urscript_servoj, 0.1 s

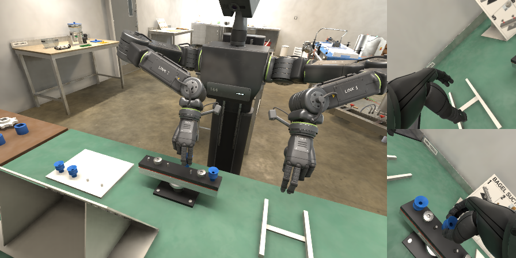R joints 107 24 -112 106 63 -63 84, 537 -15 148, 0 0 -100, 99 16 0, 20, tips 13 23 104, 20 55 105, 5 57 105, -8 36 47, -18 35 42. L joints 117 61 -121 116 64 -59 66, 533 254 168, 0 0 -100, -100 -4 0, 66, tips 12 0 105, 20 -78 106, 5 -79 105, -8 -34 55, -18 -33 50. Torso joints 695. Base. Camera 1001 158 537, -82 -29 -50, -36 93 5
servoj([1.8720, 0.4178, -1.9531, 1.8523, 1.0929, -1.0912, 1.4574]) # right
rq_move(191) # right
set_thumb([0.013, 0.023, 0.104]) # right
set_index([0.020, 0.055, 0.105]) # right
set_middle([0.005, 0.057, 0.105]) # right
set_ring([-0.008, 0.036, 0.047]) # right
set_little([-0.018, 0.035, 0.042]) # right
servoj([2.0427, 1.0605, -2.1064, 2.0284, 1.1202, -1.0312, 1.1566]) # left
rq_move(46) # left
set_thumb([0.012, 0.000, 0.105]) # left
set_index([0.020, -0.078, 0.106]) # left
set_middle([0.005, -0.079, 0.105]) # left
set_ring([-0.008, -0.034, 0.055]) # left
set_little([-0.018, -0.033, 0.050]) # left
set_torso([0.695])
set_base([0.000, 0.000, 0.0000])

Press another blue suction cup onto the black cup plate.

servoj([1.8464, 0.3880, -1.9605, 1.8446, 1.0575, -1.0860, 1.4953]) # right
rq_move(236) # right
set_thumb([0.014, 0.040, 0.098]) # right
set_index([0.019, 0.048, 0.102]) # right
set_middle([0.005, 0.047, 0.101]) # right
servoj([2.0441, 1.0606, -2.1055, 2.0289, 1.1220, -1.0322, 1.1560]) # left
set_little([-0.018, -0.033, 0.049]) # left
